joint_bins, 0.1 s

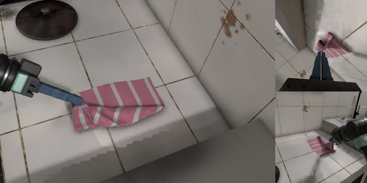R joints 27 0 -28 135 -16 -84 -32, 507 -65 91, 75 -27 -60, -18 79 -58, 2. Torso joints 526. Camera 487 -367 559, 28 49 -83, 92 -39 9

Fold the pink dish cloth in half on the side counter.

126 126 127 126 124 131 124 17 128
